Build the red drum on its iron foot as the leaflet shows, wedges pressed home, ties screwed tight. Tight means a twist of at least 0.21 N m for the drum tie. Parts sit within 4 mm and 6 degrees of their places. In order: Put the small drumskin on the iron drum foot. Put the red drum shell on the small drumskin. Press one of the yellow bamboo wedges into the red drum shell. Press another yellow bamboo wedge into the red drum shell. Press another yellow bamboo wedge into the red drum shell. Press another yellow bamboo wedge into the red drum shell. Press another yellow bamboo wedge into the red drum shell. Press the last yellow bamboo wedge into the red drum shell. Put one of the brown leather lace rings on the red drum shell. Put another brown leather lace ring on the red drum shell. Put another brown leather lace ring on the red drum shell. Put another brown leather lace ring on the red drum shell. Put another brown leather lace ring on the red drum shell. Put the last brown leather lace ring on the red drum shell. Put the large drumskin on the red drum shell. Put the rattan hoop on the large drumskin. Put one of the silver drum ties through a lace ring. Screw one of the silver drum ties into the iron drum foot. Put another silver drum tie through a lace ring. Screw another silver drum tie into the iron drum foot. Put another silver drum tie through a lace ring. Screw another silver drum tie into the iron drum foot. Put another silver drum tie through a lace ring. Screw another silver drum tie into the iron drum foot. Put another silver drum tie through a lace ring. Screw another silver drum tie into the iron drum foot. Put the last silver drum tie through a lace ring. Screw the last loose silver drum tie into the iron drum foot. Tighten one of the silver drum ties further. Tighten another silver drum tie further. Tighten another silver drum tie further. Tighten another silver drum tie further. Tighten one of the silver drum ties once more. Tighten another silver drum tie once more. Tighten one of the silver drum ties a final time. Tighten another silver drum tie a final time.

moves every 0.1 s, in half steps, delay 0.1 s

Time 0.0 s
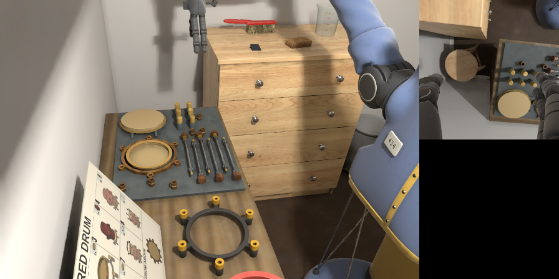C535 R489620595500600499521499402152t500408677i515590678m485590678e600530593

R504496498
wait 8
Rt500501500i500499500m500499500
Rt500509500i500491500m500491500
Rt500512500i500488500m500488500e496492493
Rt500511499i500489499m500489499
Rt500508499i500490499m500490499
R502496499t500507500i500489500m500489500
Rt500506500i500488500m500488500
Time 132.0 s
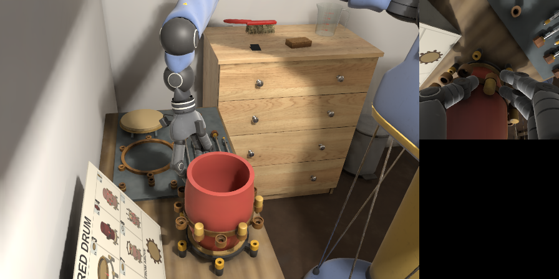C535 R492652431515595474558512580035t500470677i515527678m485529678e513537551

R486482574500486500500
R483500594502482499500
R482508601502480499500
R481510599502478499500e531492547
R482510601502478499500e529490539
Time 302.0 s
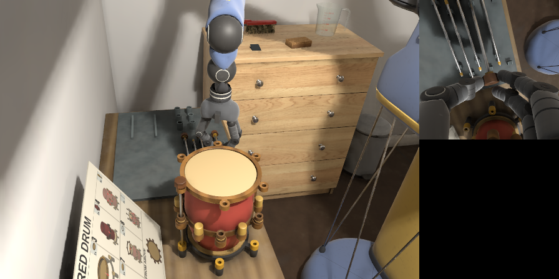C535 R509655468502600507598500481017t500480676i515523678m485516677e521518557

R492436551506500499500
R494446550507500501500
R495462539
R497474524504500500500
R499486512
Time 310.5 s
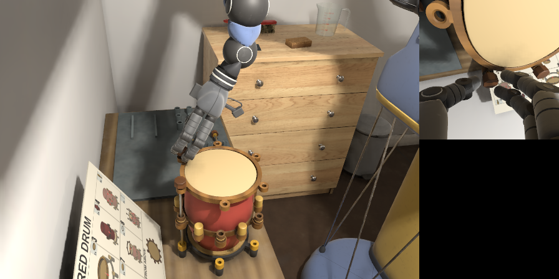C535 R485626420452584476506476403035t500470676i515530679m485526677e518514541

Ri500499499
R502496499508488498500m500498500
R501496497523470493500
R497494495536450491500m500499500e502474474
R496494493541432492500
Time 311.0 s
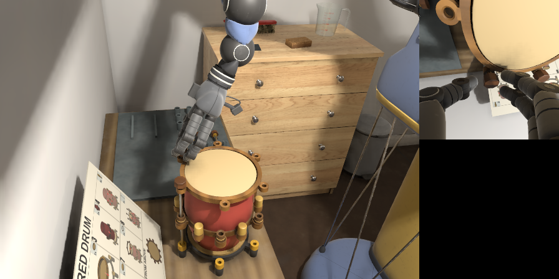C535 R485626420458588479520486403038t500469676i515529678m485529678e519510538

R499492494541422492500e504468469
R498494496538420492500e504470469
R499492494534418492500
R500496496531416491500e504474460
R497496495529416490500
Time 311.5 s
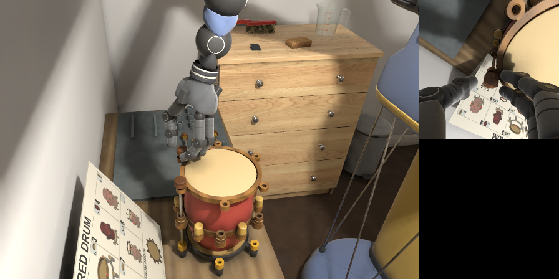C535 R485625419478597487581511442038t500469676i515529678m485529678e520501529

R499496494526416489500
R499496494522414486500e507476447
R498496496519414484500
R500496496515412486500
R502496495511408490500e511474447
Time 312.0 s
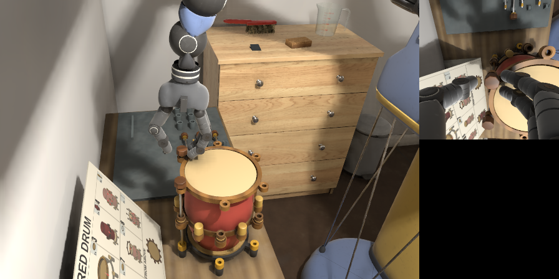C535 R484625418497600496598504520038t500469676i515529678m485529678e522494516

R502496495506404495500
R504496494504400498500
R504498495500400500500e518466469
R505498497500396500500
R505496497500394500500
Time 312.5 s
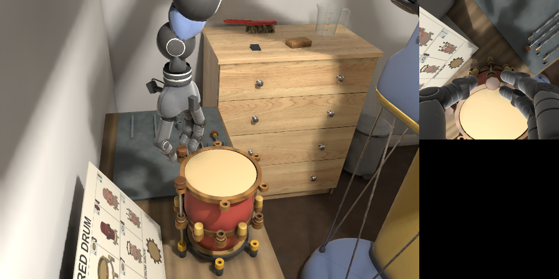C535 R484625417502600499544500590038t500469676i515529678m485529678e527484505

R507498496498392501500
R505498497498394501500e521466471
R506496499500394500500
R506496499501394502500
R504498500498394501500
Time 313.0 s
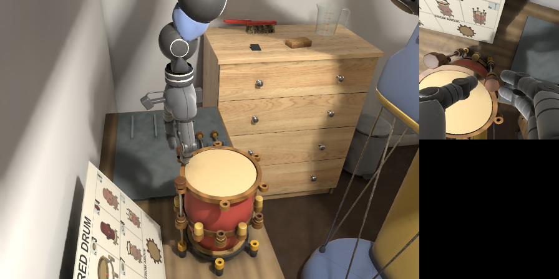C535 R485625417501600500448501585038t500469676i515529678m485529678e534474497

R505498502498392501500e526470467
R504496503500398500500e521476471
R505496502500418500500e497502499
R504496500500444500500e479524524
R503498501500472500500
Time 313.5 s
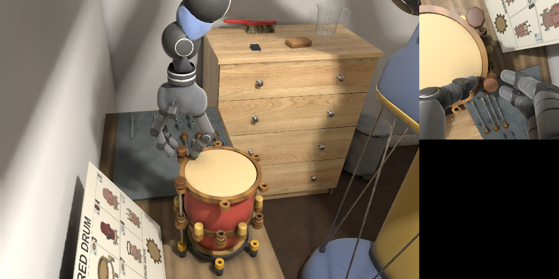C535 R486624418500600499401500514038t500469676i515529678m485529678e536470495

R502498499500492500500
hold
hold
Rt500505500i500495500m500494500
Rt500512500i500489500m500488500
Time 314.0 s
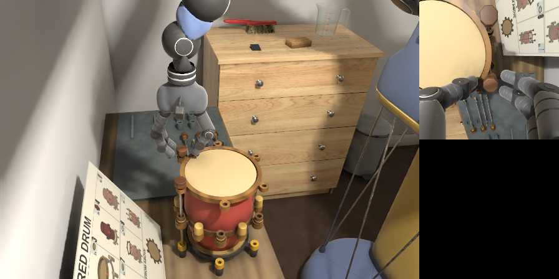C535 R486624417500600499400500506037t500469676i515529678m485529678e536470495

Ri500489500m500488500
Rt500501500i500499500m500499500
R504498498t500499498i500502499m500499498
Rt500503498i500500499m500497498
R504498498500506500500t500506497i500497498m500495497
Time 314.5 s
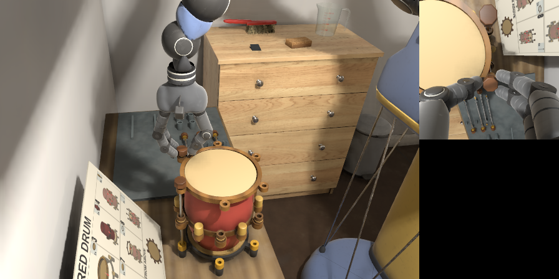C535 R486624418500600499400500507023t500477676i515522677m485522678e536470495

R503498496500526500500m500495498
R503500496500552500500t500502499e473538525
R500498496500578500500t500504499i500497500m500493498
R500498496500596500500t500505499i500496500m500491498
R500498496500604500500t500506499m500491498
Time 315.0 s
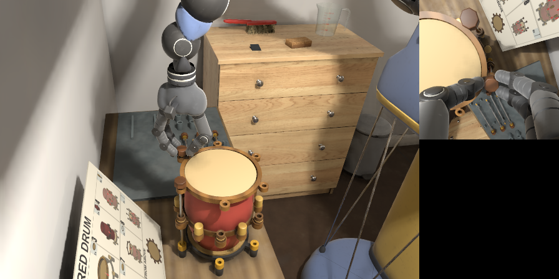C535 R486625418501600499413501550018t500480674i515518676m485522677e531478502

R500498496500606500500t500507498m500491497
R501500497502604499500i500496499m500489497
R501500497502604499500t500507498i500495499
R501500497500604500500
R501500497500604500500e479544520
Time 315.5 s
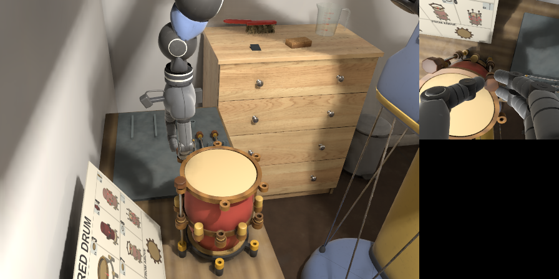C535 R485625417501600500493501600016t500481675i515518677m485522678e524489509

R502500499500604500500i500495498m500488497
R503500496500604500500
R504500498500604500500
R504500498500602500500e485540514
R503500496500600500500
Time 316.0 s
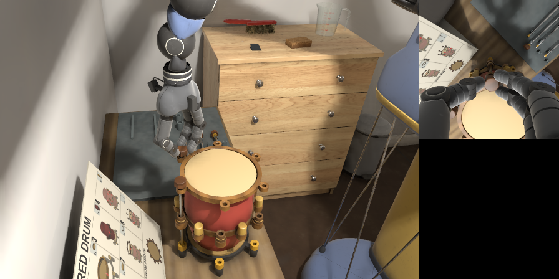C535 R484625419501600499578500562016t500481675i515517677m485522678e520499515

R503500496500598500500
R504500498500598500500
R504500495500600500500e489536510
R504500495500600500500
R504500495500600500500
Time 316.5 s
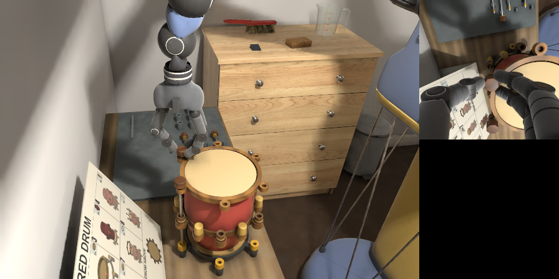C535 R484625420501600499597499475016t500481675i515517676m485521678e517508520

R504500495500600500500e490536512
R504500495499600498500
R504500495500598500500
R504500495500598500500e494528505
R504500494500596500500
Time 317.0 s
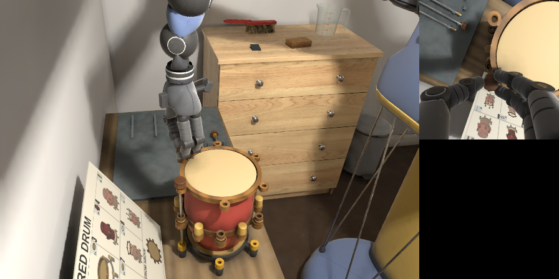C535 R485625420501600498538498407016t500480675i515517676m485521678e515516522

R504500494500594500500
R502500495500590500500
R503500496500588500500e497512499
R504500495500588500500i500497499m500492497e499502498
R504500494500588500500e501496497
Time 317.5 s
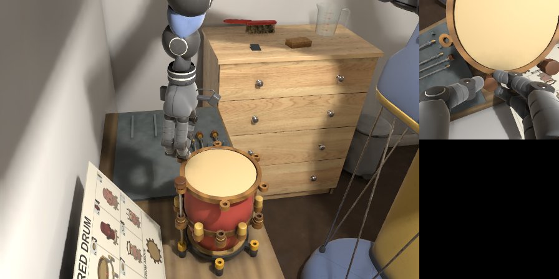C535 R486625419500600499455499411016t500480676i515516676m485520678e514520522

R503500496498582501500e505474493
R503500496500568500500e510456488
R503498496500548500500e509462486
R503500496500524500500
Rt500507498i500498500m500493498
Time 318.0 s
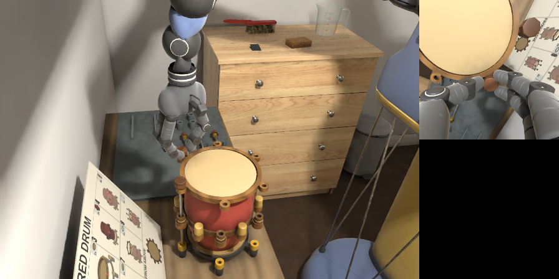C535 R486625419500600499412500453016t500480675i515516676m485520678e516512520

Rt500505498i500499500
Rt500507498i500498499
Rt500504499i500499500m500496499e501496497
R504498498t500501500i500499500m500499500
Rt500499500i500501500m500501500e503488496
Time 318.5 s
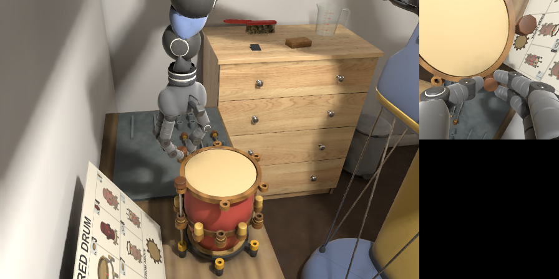C535 R486625419500600499411500454017t500480676i515517676m485521678e516511520

Rt500497500i500503500m500502500
Rt500496500i500504500m500503500
Rt500496500i500504500m500503500
Rt500498500m500503500
Rt500498500i500503500
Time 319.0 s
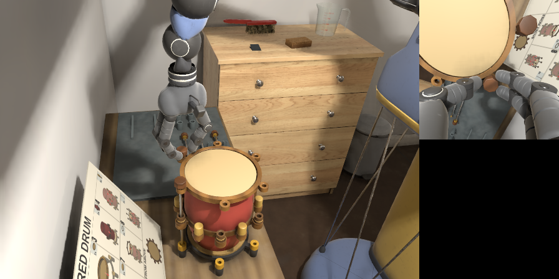C535 R486625419500600499411500454026t500475676i515521677m485525678e517509520

Ri500504501
Rt500498500i500504501
R502498499501490502500i500503501e504490494
R502498499501468502500t500499501e507478492
R503496501500444500500
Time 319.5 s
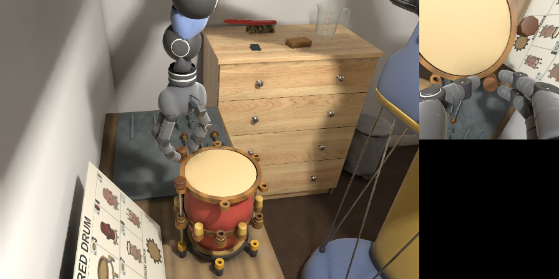C535 R486625419500600499417499444031t500473676i515526678m485526678e518506519

R503496501500422500500e506478495
R501498502500410500500
R500496500500408500500
R500496500500410500500
R499496498500410500500
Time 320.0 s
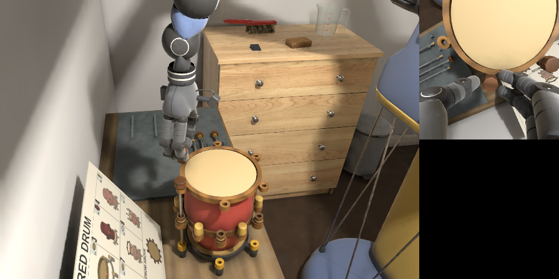C535 R486625419500600498482498402031t500472677i515526678m485526678e520500517

R500498500500406500500
R499496498500404500500e510474484
R499498498501402502500
R501498497501402502500e513470478
R501496497500400500500
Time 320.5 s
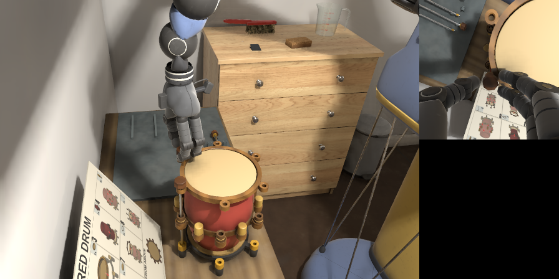C535 R485625419501600499566498425031t500472677i515526678m485526678e523492513

R498496496500398500500e514470475
R498496496498398501500e517466471
R502498495500398500500
R502496495500398500500
R502498495498398501500e518468466
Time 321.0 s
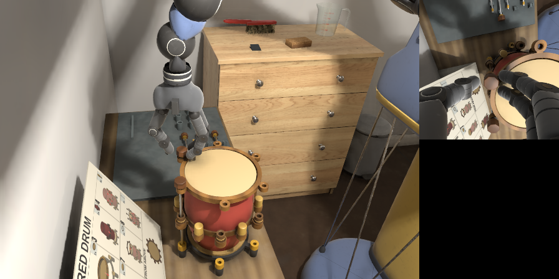C535 R484625418502600499599498510031t500472677i515526678m485526678e528483505

R501496497498396501500
R504496495501392502500
R504498495501392502500e524470459
R504498495498394501500
R505496497498392501500e526470459
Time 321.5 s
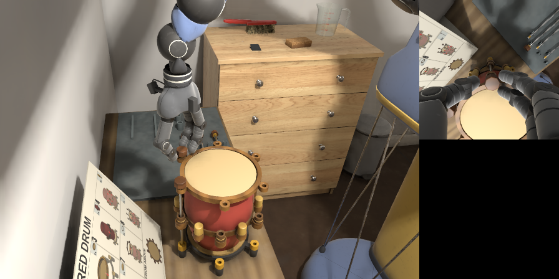C535 R484625417501600499546500589031t500472677i515526678m485526678e535472495

R506496499500392500500
R505496497500396500500e518484466
R505496497500400500500e506498486
R504498500498402501500e499504498
R504498500498402501500e496506502
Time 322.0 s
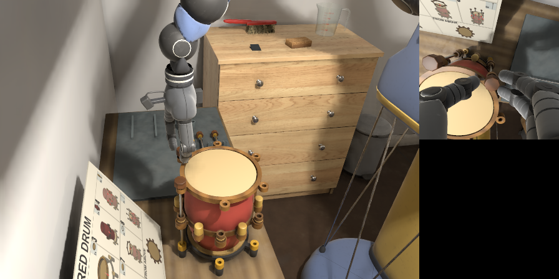C535 R485625417501600500452501588031t500472677i515526678m485526678e540467489

R504498500500404500500e496506500
R506498499501402502500e496506500
R506498499501410502500e496506500
R507496501500428500500e494506501
R504496500500452500500
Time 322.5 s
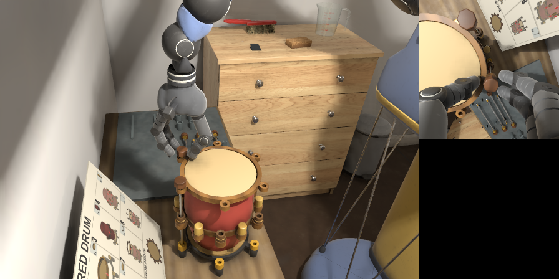C535 R486625417500600499403500524031t500472677i515526678m485526678e540466489

R502498499500478500500e495508498
hold
hold
hold
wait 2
R503496501
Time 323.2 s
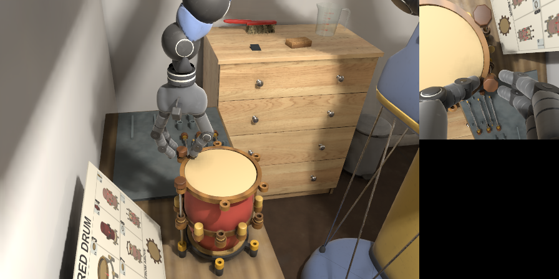C535 R486625417500600499401500515031t500472677i515526678m485526678e540466489

hold
hold
hold
Rt500506500i500493501m500494500
Ri500490501e488514506
Rt500506500i500495500m500494500
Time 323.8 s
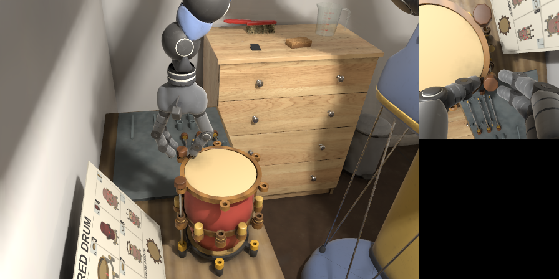C535 R486625418500600499401500515023t500477677i515521679m485523679e539467490

Rt500506500i500495500m500499500
Rt500502499i500497499m500497499
R504498498t500506497i500494498m500494498
Rt500509496i500492497m500490497
Rt500507497i500494497m500492497
R504498498500510500500t500507498i500494498e485520514
R503498496500530500500e468540534
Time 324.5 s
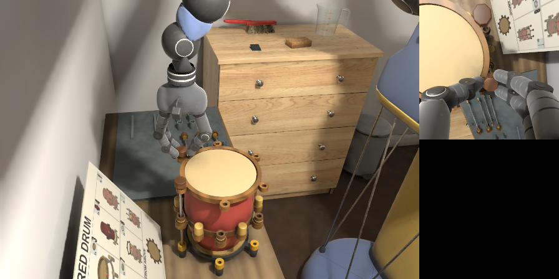C535 R486625418500600499401500515016t500480676i515517678m485521678e538468492

R503496496500556500500t500508497i500494498m500492497
R501498497500584500500t500509497i500493498m500491497
R500498496500602500500t500510496i500492497m500490497
R500496496500606500500t500511496
R500498496500606500500
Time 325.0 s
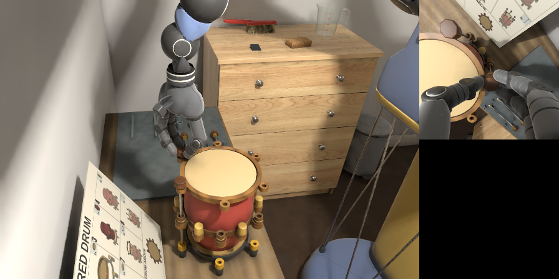C535 R485625418500600499434501575016t500480676i515516678m485521678e530478502

R501498497500608500500m500489497
R501498497502608499500
R501498497501606497500
R501498497500606500500e477544521
R502498499500604500500
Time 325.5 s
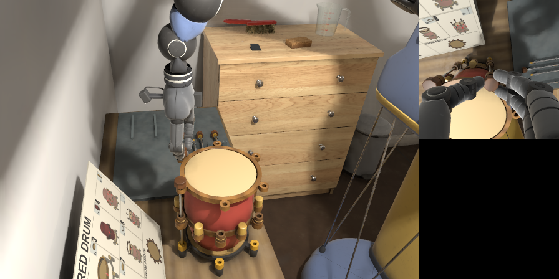C535 R484625418502600499527500596015t500481676i515517678m485521678e524490510

R502498499500602500500
R502498499500602500500e483542515
R502498499500602500500
R504498498500600500500
R504498498500600500500
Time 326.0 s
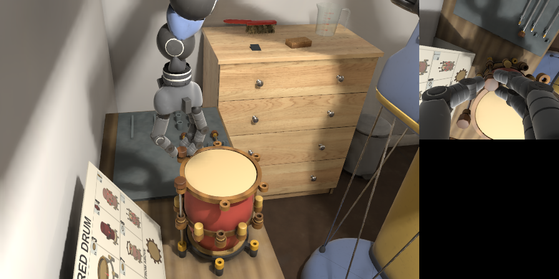C535 R484625419502600499594499533015t500481676i515517678m485521678e520500516

R504498498500602500500e488536511
R504498498500602500500
R504498498500600500500
R504498498500598500500
R503498496500596500500e491532505
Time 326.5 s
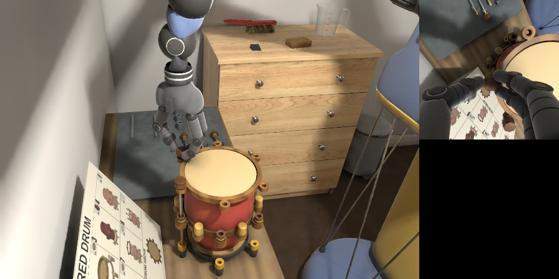C535 R485625420501600498582498443015t500481676i515517678m485521678e517509520

R504496495500596500500
R504498495500598500500
R504498495500598500500e493530504
R504496495500596500500
R504498495500596500500
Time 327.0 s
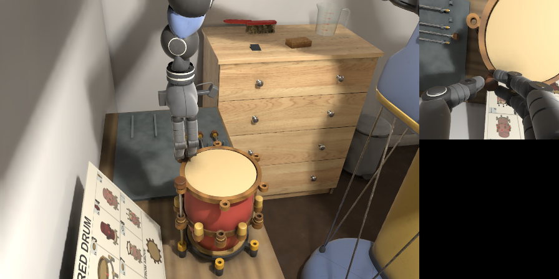C535 R486626420501600498506498400015t500481676i515516678m485521678e515516522

R503498496500596500500e494528501
R503496496500594500500
R503498496500590500500e501494493
R503498496500576500500e507464487
R503498496500560500500e510454484
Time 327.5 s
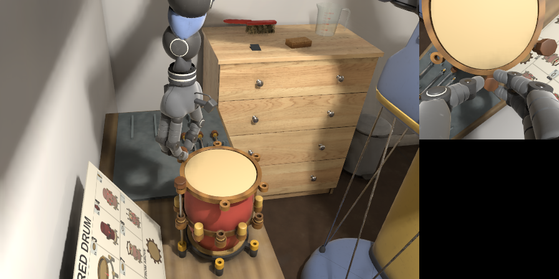C535 R486626419500600499428499430015t500481676i515516678m485520678e515516521

R503496496500538500500e508468489
R502496499
Rt500509497i500493498m500491497
Rt500507497i500495498m500492497
Rm500493497
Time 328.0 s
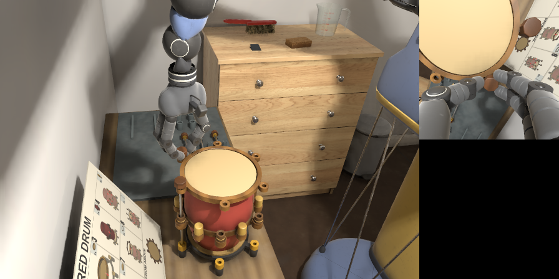C535 R486626419500600499414500448016t500480676i515516678m485520678e516512520

Rt500503499i500498499m500497499e500496496
Rt500499500i500501500m500501500e504486494
Rt500498500i500502500m500502500
Rt500497500i500503500m500503500
Rt500496500i500504500m500504500
